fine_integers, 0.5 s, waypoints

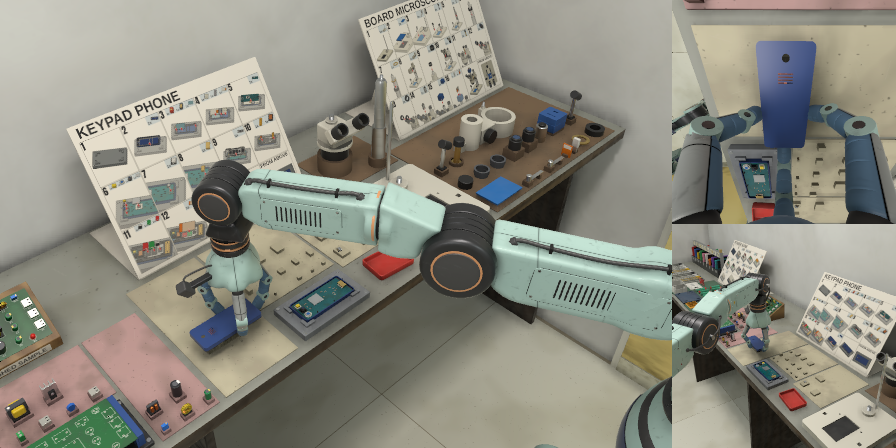R 666 152 41, 0 0 -100, 65 -76 0, 55, tips 0 -34 147, 32 18 146, -30 18 147. Camera 159 778 866, 36 -69 -63, -89 -46 0
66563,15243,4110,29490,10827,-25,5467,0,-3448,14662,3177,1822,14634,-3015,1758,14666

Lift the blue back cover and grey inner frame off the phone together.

66768,15109,2541,29445,10957,49,4014,0,-2821,14506,2354,1217,14401,-2366,1388,14527
